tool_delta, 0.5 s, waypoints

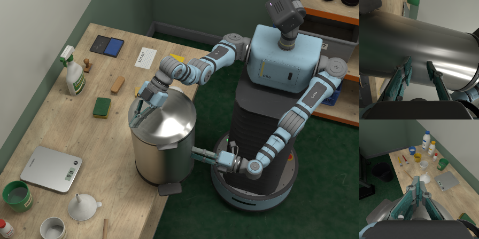R -159 1391 897, -55 64 -54, -72 -4 69, 0. L 60 1637 921, -94 0 34, -8 -97 -21, 36. Camera 1823, 0 84 55, 100 0 0

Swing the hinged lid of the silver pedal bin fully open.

R467345494458519472501 L500500502500500500499
